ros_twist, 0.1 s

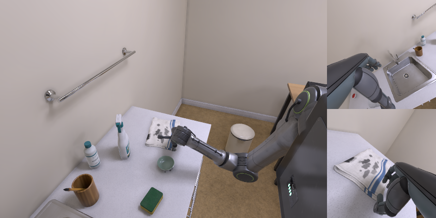R 553 -430 32, 11 -7 -99, 27 -96 10, 22, tips 20 28 128, 20 84 129, 8 52 88, -12 48 78, -25 46 71. L 443 407 611, 0 0 -100, -100 0 0, 114, tips 18 13 147, 25 -124 148, 5 -124 149, -15 -125 145, -33 -123 122. Camera 334 266 822, 30 -75 -59, -93 -37 -1

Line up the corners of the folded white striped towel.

right_twist: {linear: {x: 0.027, y: 0.008, z: -0.018}, angular: {x: 0.06, y: 0.01, z: -0.08}}
right_gripper: {position: 0.028}
right_thumb: {thumb_x: 0.000, thumb_y: 0.000, thumb_z: 0.000}
right_index: {index_x: 0.000, index_y: 0.000, index_z: 0.000}
right_middle: {middle_x: 0.000, middle_y: 0.000, middle_z: 0.000}
right_ring: {ring_x: 0.000, ring_y: 0.000, ring_z: 0.000}
right_little: {little_x: 0.000, little_y: 0.000, little_z: 0.000}
left_twist: {linear: {x: 0.000, y: 0.000, z: 0.000}, angular: {x: 0.00, y: 0.00, z: 0.00}}
left_gripper: {position: 0.114}
left_thumb: {thumb_x: 0.000, thumb_y: 0.000, thumb_z: 0.000}
left_index: {index_x: 0.000, index_y: 0.000, index_z: 0.000}
left_middle: {middle_x: 0.000, middle_y: 0.000, middle_z: 0.000}
left_ring: {ring_x: 0.000, ring_y: 0.000, ring_z: 0.000}
left_little: {little_x: 0.000, little_y: 0.000, little_z: 0.000}
